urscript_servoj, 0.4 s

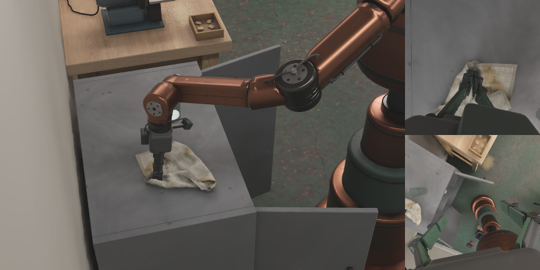R joints 102 25 -66 70 -80 102 -112, 501 93 1326, 0 0 -100, 0 -100 0, 138. L joints 20 66 -23 65 68 -73 32, 484 742 922, 8 7 -99, 65 -76 0, 2. Torso joints 576. Camera -309 1710 2177, 41 -62 -67, -85 -53 -3
servoj([1.7813, 0.4294, -1.1551, 1.2218, -1.3943, 1.7746, -1.9489]) # right
rq_move(0) # right
servoj([0.3530, 1.1523, -0.4097, 1.1280, 1.1864, -1.2779, 0.5668]) # left
rq_move(252) # left
set_torso([0.576])

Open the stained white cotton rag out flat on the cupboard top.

servoj([1.7818, 0.4288, -1.1551, 1.2208, -1.3942, 1.7749, -1.9490]) # right
servoj([0.3390, 1.1743, -0.3941, 1.1558, 1.1995, -1.2911, 0.5726]) # left
rq_move(255) # left
